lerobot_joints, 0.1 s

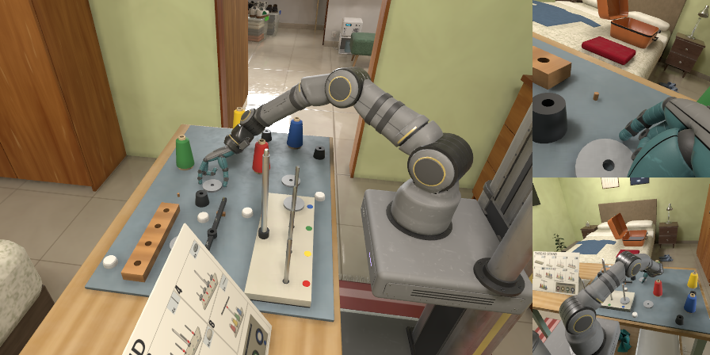R joints 38 62 13 68 50 40 -60, 606 -153 26, 1 48 -88, 100 0 1, 43, tips 13 1 105, 13 77 105, 5 36 62. Torso joints 530. Base. Camera 357 664 662, 9 -80 -59, -99 -13 3
{"j1.pos": 37.9, "j2.pos": 61.8, "j3.pos": 13.0, "j4.pos": 68.3, "j5.pos": 49.6, "j6.pos": 40.4, "j7.pos": -60.1, "grip.pos": 53, "thumb_x.pos": 13.1, "thumb_y.pos": 1.4, "thumb_z.pos": 104.8, "index_x.pos": 12.8, "index_y.pos": 76.7, "index_z.pos": 105.5, "middle_x.pos": 5.1, "middle_y.pos": 36.5, "middle_z.pos": 62.3, "t1.pos": 530.0, "forward.pos": 0.0, "left.pos": 0.0, "turn_left.pos": 0.0}

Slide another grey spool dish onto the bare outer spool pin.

{"j1.pos": 38.0, "j2.pos": 62.8, "j3.pos": 13.3, "j4.pos": 68.1, "j5.pos": 49.7, "j6.pos": 39.9, "j7.pos": -60.8, "grip.pos": 47, "thumb_x.pos": 13.1, "thumb_y.pos": 3.9, "thumb_z.pos": 104.8, "index_x.pos": 12.8, "index_y.pos": 72.7, "index_z.pos": 105.5, "middle_x.pos": 5.1, "middle_y.pos": 36.6, "middle_z.pos": 61.6, "t1.pos": 530.0, "forward.pos": 0.1, "left.pos": 0.0, "turn_left.pos": 0.0}
